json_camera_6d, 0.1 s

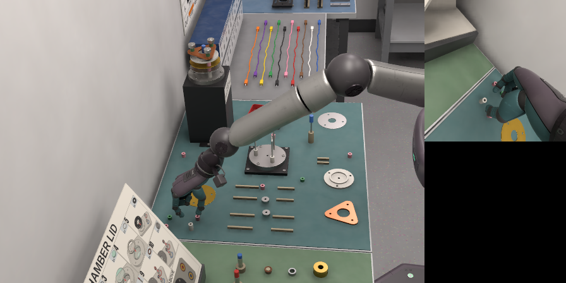R -61 191 1618, 9 80 60, -99 14 -4, 17, tips 15 24 124, 15 70 126, 6 43 74, -10 40 66, -21 39 60. Base. Camera 1180, -8 -80 -60
{"arm": {"position": [-0.061, 0.191, 1.618], "rotation": [0.114, 0.590, -0.799, -0.990, 0.138, -0.039], "gripper": 0.017, "thumb": [0.015, 0.024, 0.124], "index": [0.015, 0.070, 0.126], "middle": [0.006, 0.043, 0.074], "ring": [-0.010, 0.040, 0.066], "little": [-0.021, 0.039, 0.060]}, "base": [0.000, 0.000, 0.000]}

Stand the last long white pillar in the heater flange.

{"arm": {"position": [-0.061, 0.203, 1.626], "rotation": [0.117, 0.590, -0.799, -0.990, 0.136, -0.044], "gripper": 0.018, "thumb": [0.015, 0.024, 0.124], "index": [0.015, 0.070, 0.126], "middle": [0.006, 0.044, 0.074], "ring": [-0.010, 0.040, 0.066], "little": [-0.021, 0.039, 0.059]}, "base": [0.000, 0.000, 0.000]}
